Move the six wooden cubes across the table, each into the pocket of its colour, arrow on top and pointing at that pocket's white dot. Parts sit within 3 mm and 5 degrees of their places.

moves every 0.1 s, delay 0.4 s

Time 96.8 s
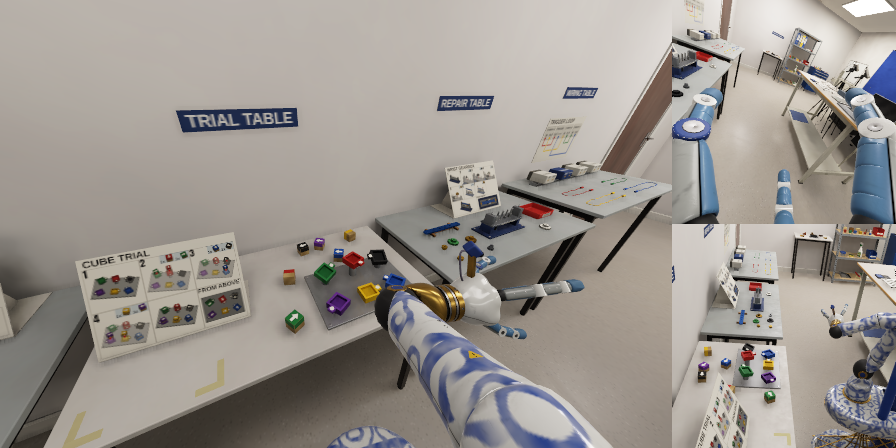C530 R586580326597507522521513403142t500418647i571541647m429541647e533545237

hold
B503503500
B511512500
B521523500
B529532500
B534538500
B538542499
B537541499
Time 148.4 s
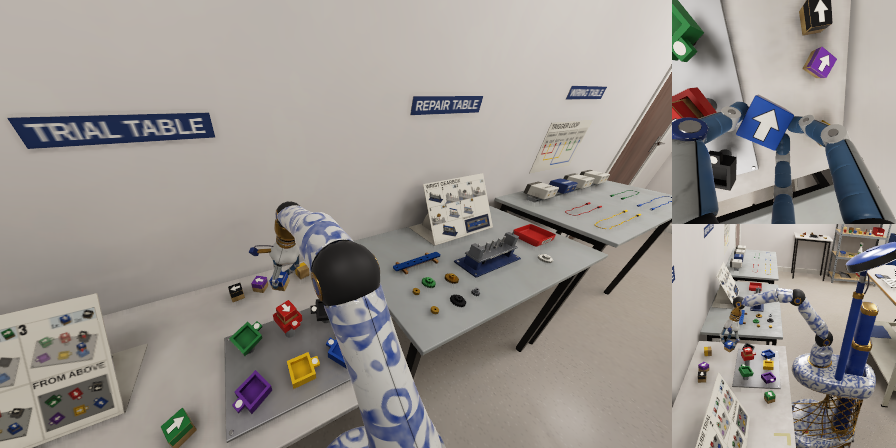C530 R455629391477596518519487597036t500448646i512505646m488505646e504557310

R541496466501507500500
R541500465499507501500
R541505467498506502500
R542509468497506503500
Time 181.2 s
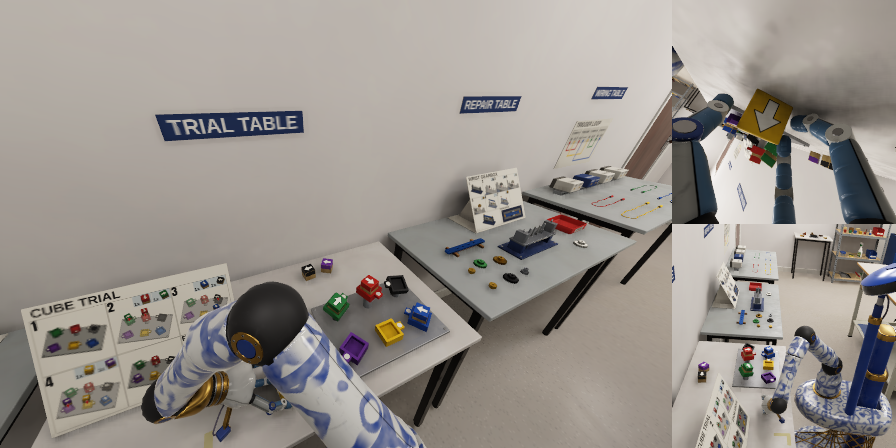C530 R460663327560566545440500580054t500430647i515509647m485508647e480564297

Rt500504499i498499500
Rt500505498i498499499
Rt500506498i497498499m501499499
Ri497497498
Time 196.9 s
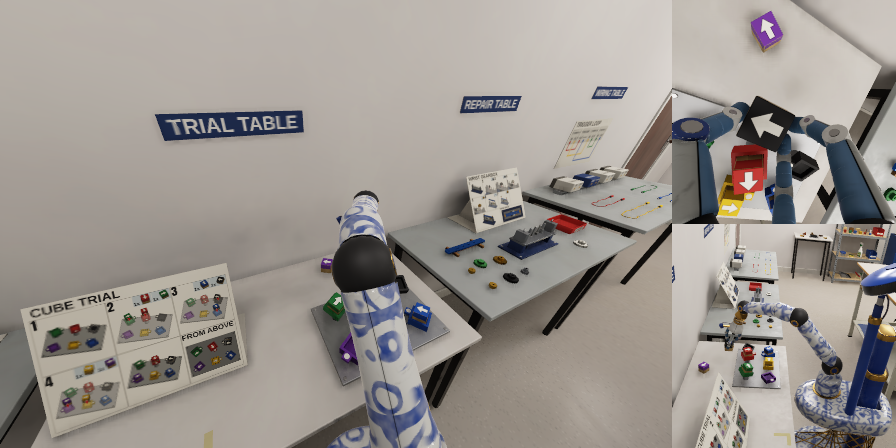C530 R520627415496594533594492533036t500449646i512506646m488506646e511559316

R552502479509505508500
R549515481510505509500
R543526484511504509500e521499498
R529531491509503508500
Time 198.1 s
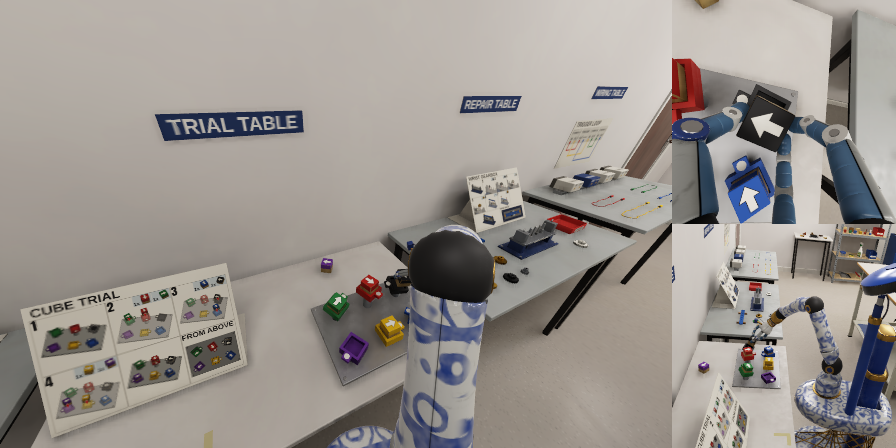C530 R564640400482578560598509518036t500449646i512506646m488506646e536549305

hold
hold
R499502502
R498506504500499500500
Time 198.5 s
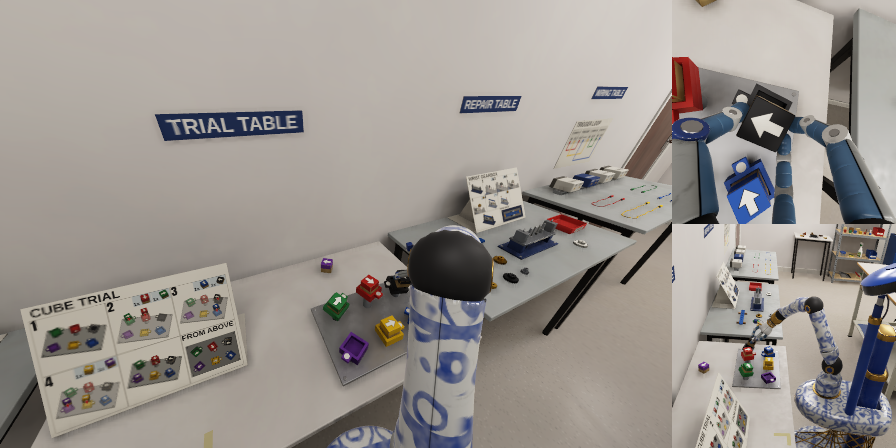C530 R564640400482578560598509518036t500449646i512506646m488506646e536549305

R498507506500498500500
R498507505
R499506504
R499506502
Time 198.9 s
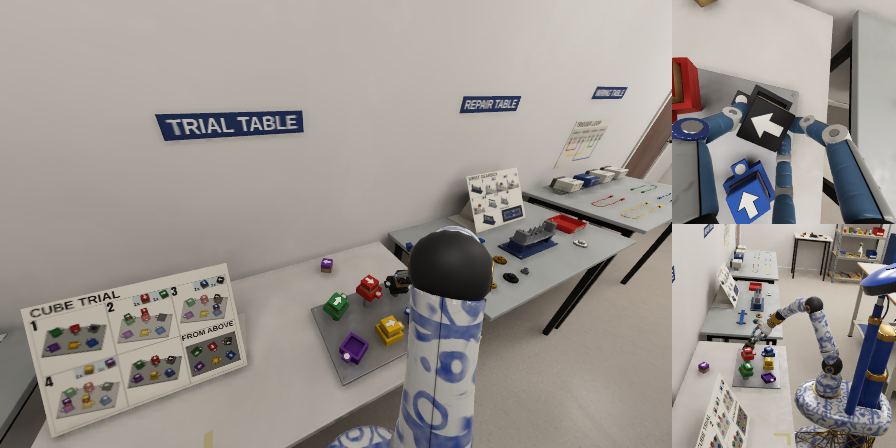C530 R564641401482577561598509518036t500449646i512506646m488506646e536549306

R499506502
R499506501
R500505501
R500505501
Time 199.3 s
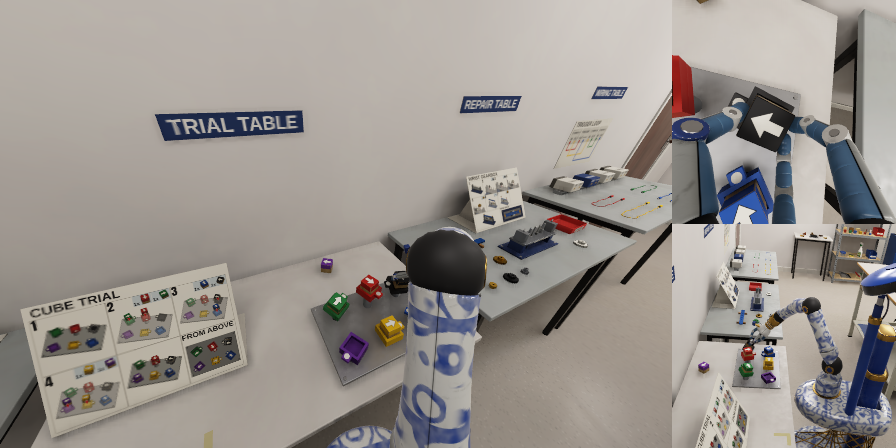C530 R563644403481577560598509519036t500449646i512506646m488506646e537551309

R499504501
R499503501
hold
hold
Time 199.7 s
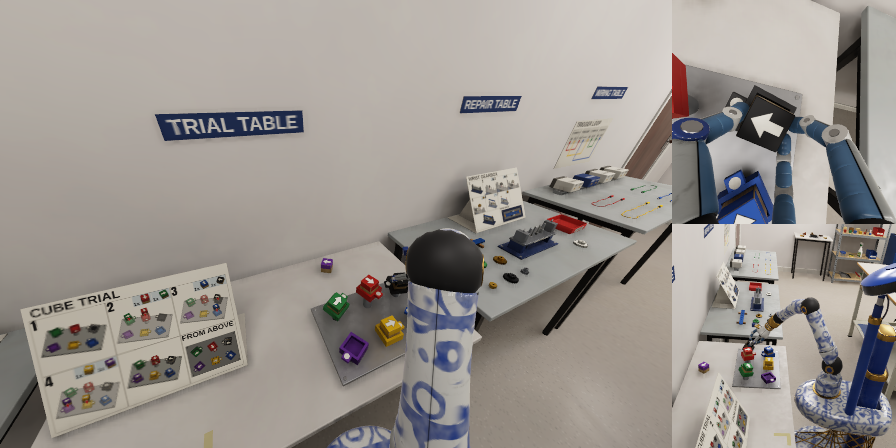C530 R563647403481577560598509519036t500449647i512506646m488506646e537552310

Rt500484499i506503500m494503500
Rt500477497i508505500m492505500
Rt500475495i508505500m492505500
Rt500489499i501501500m498502500
Rt500499502i497499500m502499500
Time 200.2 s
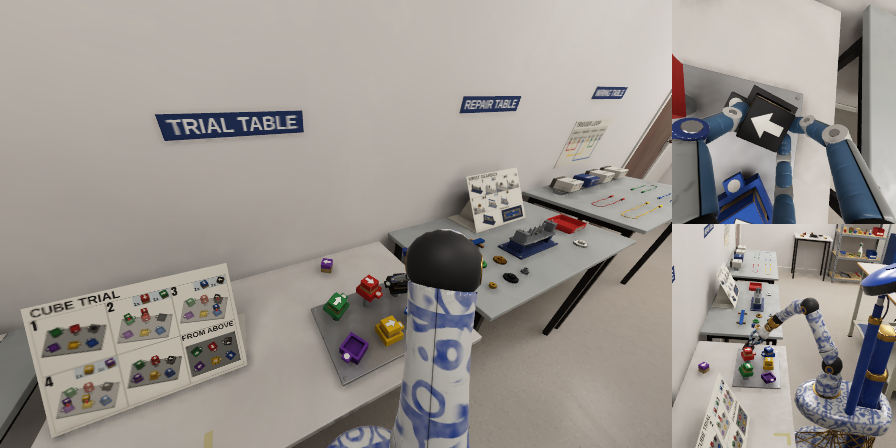C530 R562648404481577560598509519036t500449647i512506646m489506646e537552311

Rt500505504i496498501m504498501
Rt500505502
hold
hold
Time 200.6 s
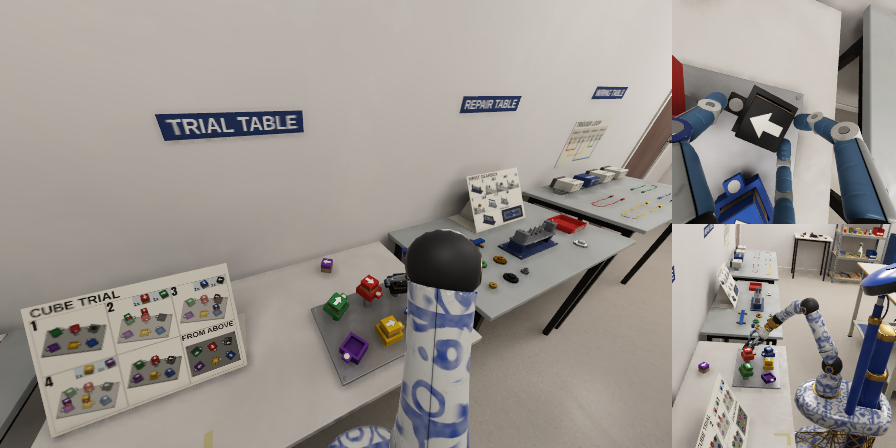C530 R562648404481577560598509519064t500424643i519510646m481511646e537552311

hold
R503488497
R504475495499500500500
R495464498495501499500
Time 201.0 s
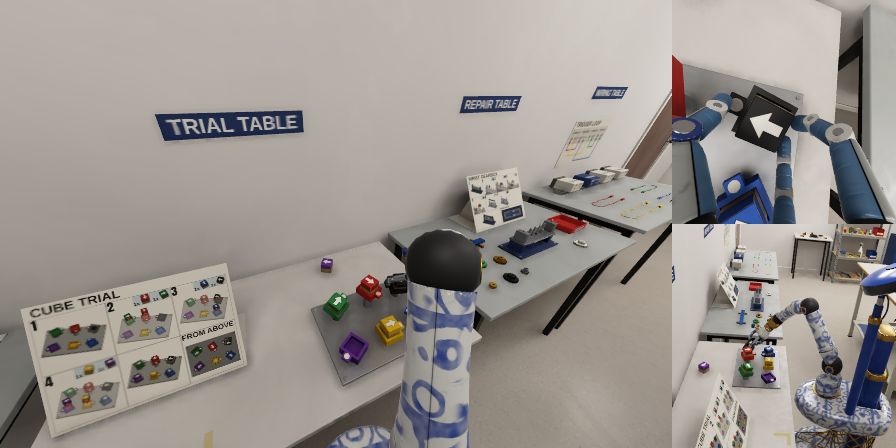C530 R562648404481577560598509519054t500429647i515508647m485509647e537552311

R483461505490503498500
R468470514487506496500
R456483521486507496500
R450493525487507496500
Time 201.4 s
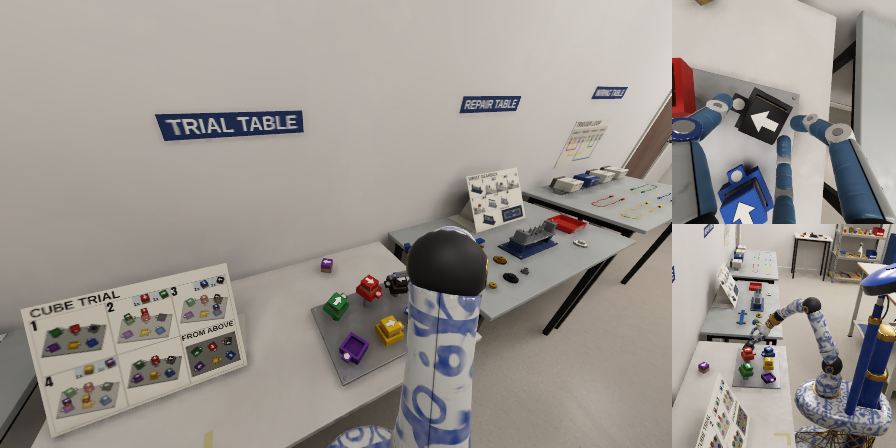C530 R563641402481578559598509519054t500429647i515508647m485509647e537551308

R449498526489507496500
R449501526491508496500
R449504526493508497500
R450506526496507497500
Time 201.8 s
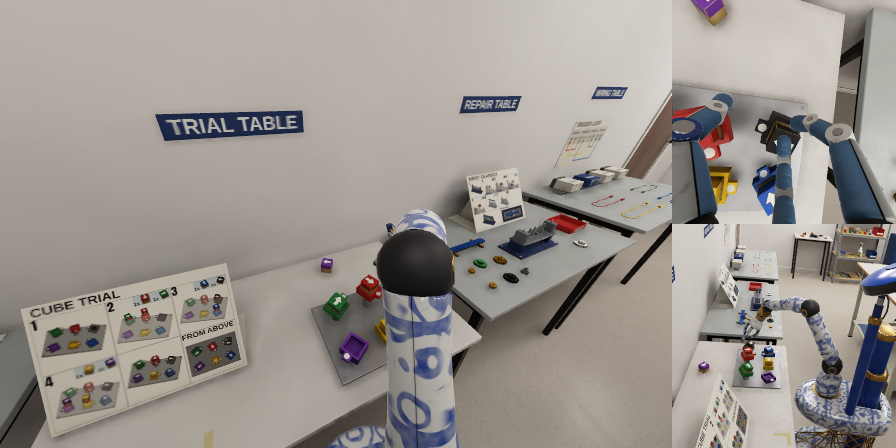C530 R548630408489589545599507510054t500429647i515508647m485509647e526550307

R451508525498507498500
R451511524500507499500e472529518
R453515525502507499500
R455520525504506499500
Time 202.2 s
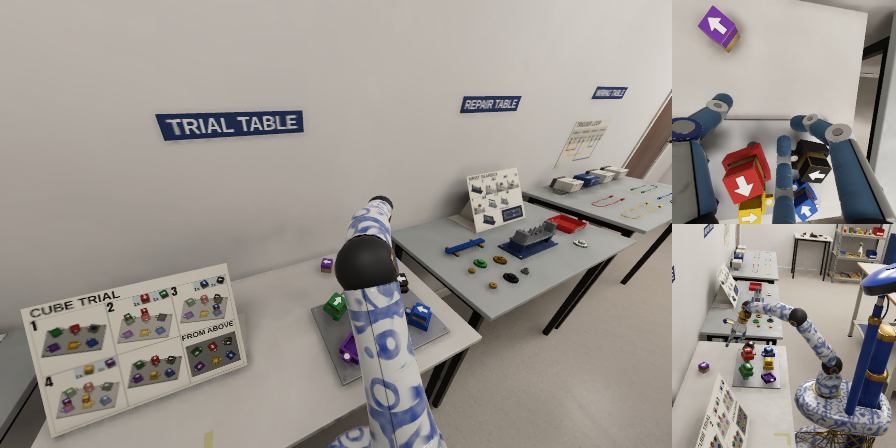C530 R526631418499594533600502498054t500429647i515508647m485509647e512559318

R461525523506506500500
R472528518505504500500
R485527513504503500500
R495520508
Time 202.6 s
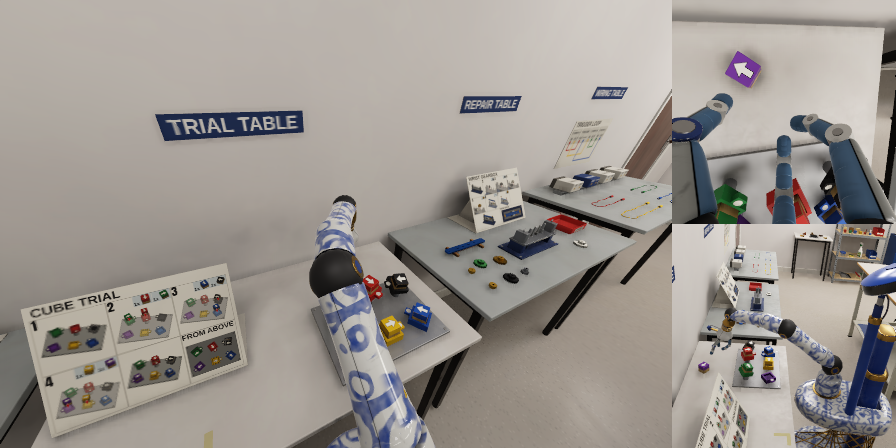C530 R506637428505594533599499487054t500429647i515508647m485509647e501572326

R498511503
R500504501
hold
hold
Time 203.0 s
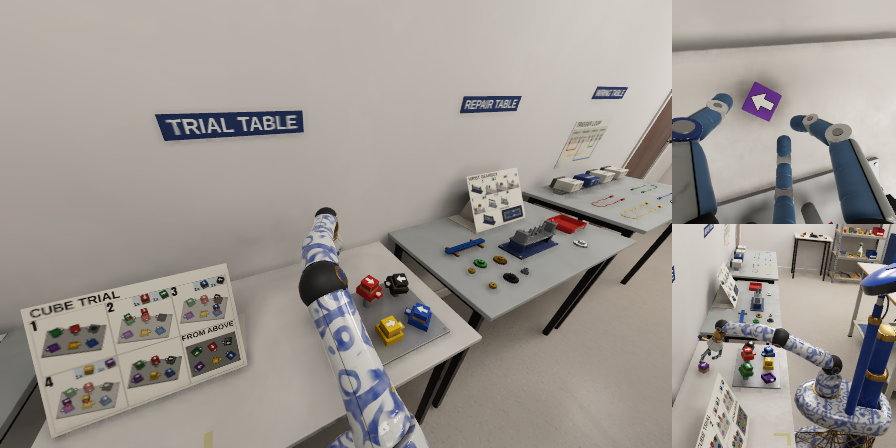C530 R495649435508592537598499481054t500429647i515508647m485509647e495584331

hold
R498509503
R497518505500499500500
R498522507500498500500
R499519507
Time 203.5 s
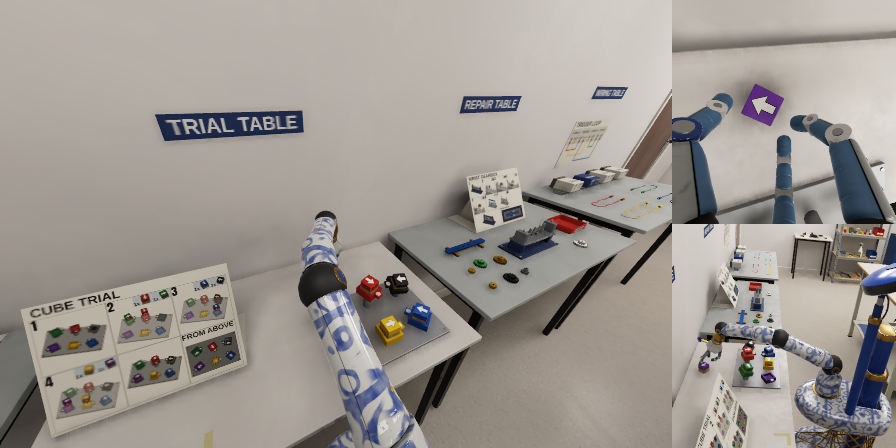C530 R495650436507592538598500481054t500429647i515508647m485509647e494585332

R499515506
R499509504
R501504501
hold
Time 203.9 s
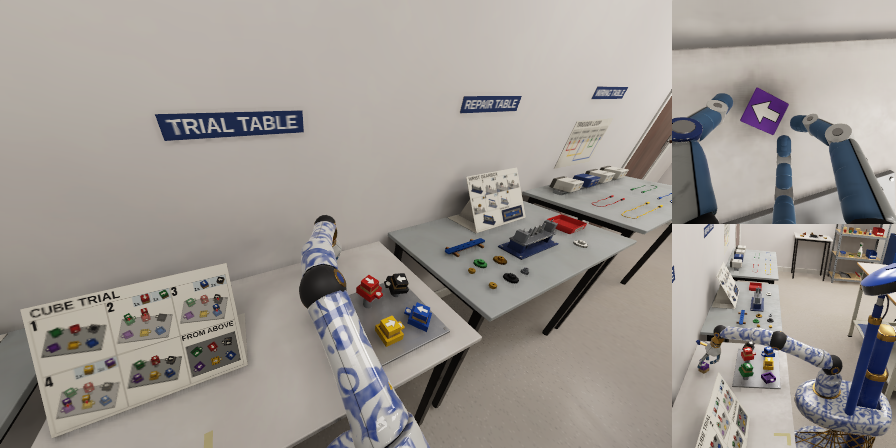C530 R494656438507592538598500482054t500429647i515508647m485509647e494589334

R500500500
hold
Rt500512500i497498500m503498500
Rt500519500
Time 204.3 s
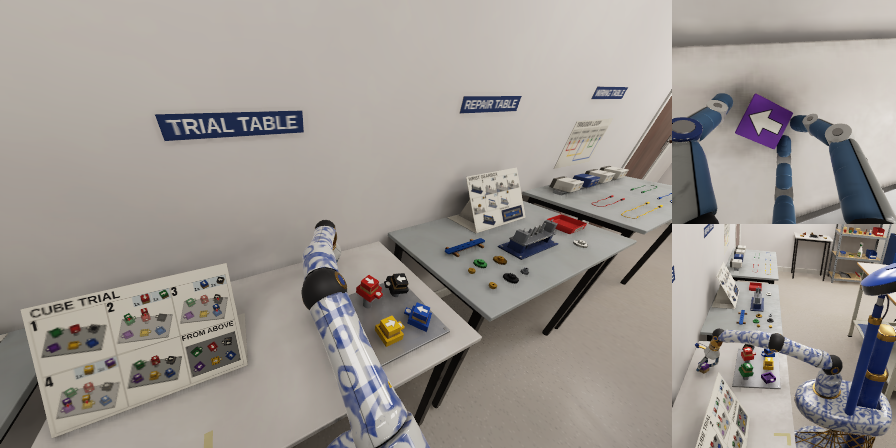C530 R494661439507592538598500482054t500429647i515508647m485509647e495592336

Rt500517500i497499500
hold
hold
Rt500504500
Rt500505500m501499499
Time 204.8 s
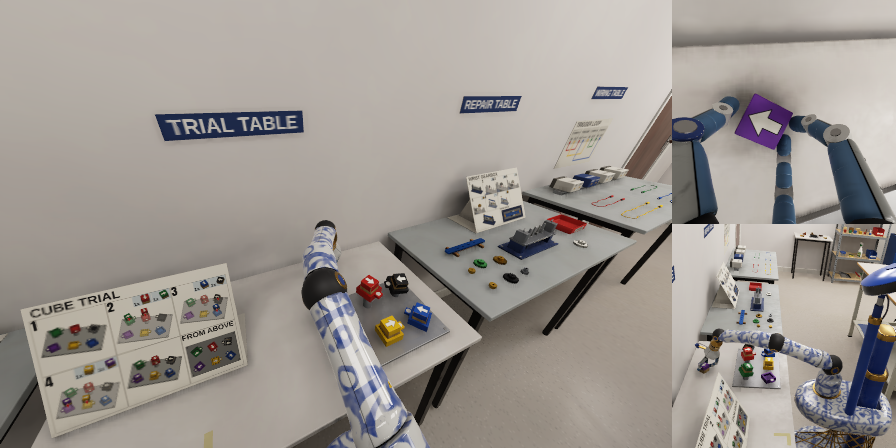C530 R494661440507592538598500482044t500441647i513507647m487507647e495592336

Rt500506499
Ri499498499m502498498
Ri499497499m502497498
Rt500504500i499496499m502496498
Ri499495498m502495498
hold
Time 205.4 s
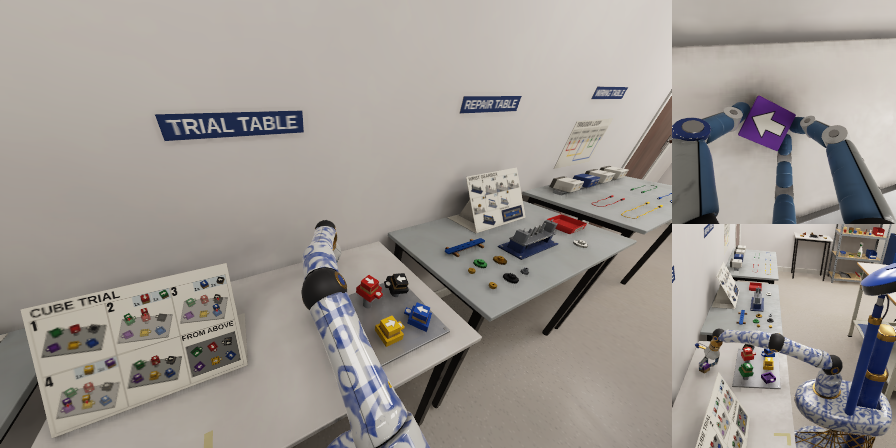C530 R494661440507592538598500482037t500450647i512508647m488508647e495592336

R500497500
R500486499500499500500
R501474496500498500500
R505464485499493499500
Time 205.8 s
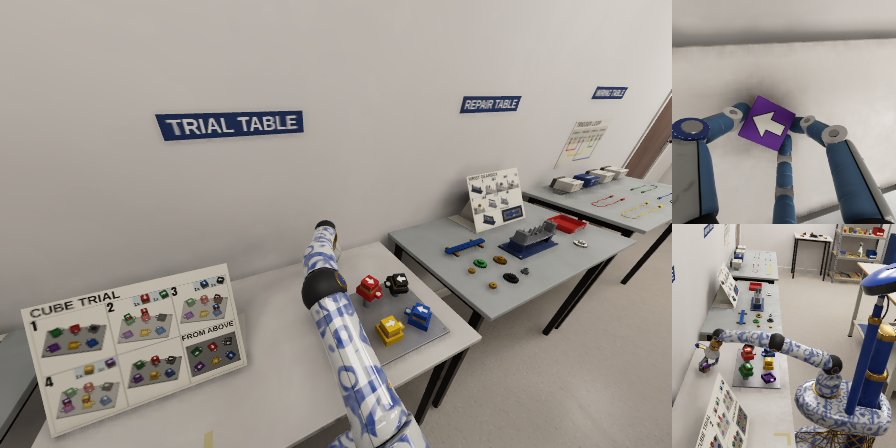C530 R494661440507592538598500482036t500449646i512507647m488507646e495592336

R508461475498489498500
R506470476498490498500
R504484483498494499500
R502494492
